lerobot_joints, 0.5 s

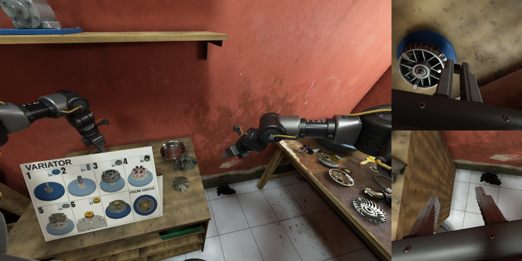R joints 97 25 -113 101 -45 -14 124, 607 -94 103, 39 31 -87, 63 -78 0, 55. L joints 103 58 -117 74 -77 11 80, 526 557 107, 1 -1 -100, -43 -90 0, 11. Torso joints 734. Base. Camera 135 12 621, 77 11 -63, 14 -99 0
{"right_j1.pos": 97.4, "right_j2.pos": 24.6, "right_j3.pos": -112.7, "right_j4.pos": 100.6, "right_j5.pos": -44.9, "right_j6.pos": -14.4, "right_j7.pos": 123.7, "right_grip.pos": 50, "left_j1.pos": 103.2, "left_j2.pos": 57.9, "left_j3.pos": -116.7, "left_j4.pos": 74.0, "left_j5.pos": -76.6, "left_j6.pos": 11.1, "left_j7.pos": 80.3, "left_grip.pos": 10, "t1.pos": 734.0, "forward.pos": 0.0, "left.pos": 0.0, "turn_left.pos": 0.0}

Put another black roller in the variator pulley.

{"right_j1.pos": 97.4, "right_j2.pos": 24.5, "right_j3.pos": -112.7, "right_j4.pos": 100.5, "right_j5.pos": -44.9, "right_j6.pos": -14.4, "right_j7.pos": 123.7, "right_grip.pos": 50, "left_j1.pos": 102.6, "left_j2.pos": 62.5, "left_j3.pos": -119.6, "left_j4.pos": 65.2, "left_j5.pos": -75.5, "left_j6.pos": 13.0, "left_j7.pos": 82.2, "left_grip.pos": 0, "t1.pos": 734.0, "forward.pos": 0.0, "left.pos": 0.0, "turn_left.pos": 0.0}
